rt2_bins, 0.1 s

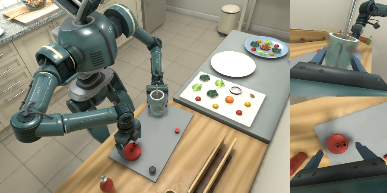R 418 -242 932, 0 0 -100, 1 100 0, 104. L 403 -1 947, 53 -85 0, -85 -53 -1, 71. Base. Camera 791 -590 1715, -43 56 -71, 83 55 -7

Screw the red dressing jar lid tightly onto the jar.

0 128 127 126 128 128 129 14 128 128 128 128 128 128 128 128 128 128
